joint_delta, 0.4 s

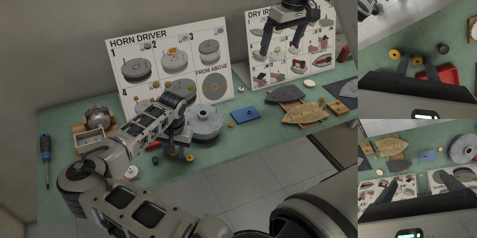R joints 96 37 -70 79 -90 113 -138, 506 -227 270, 0 0 -100, 0 100 0, 109. L joints 76 35 -91 93 78 -82 18, 460 146 18, -1 0 -100, 65 76 0, 40. Torso joints 380. Base. Camera 37 322 677, 61 -28 -74, -43 -90 -1

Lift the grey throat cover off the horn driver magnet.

R529427367512555384586437 L575523542537568418498532 B500500500
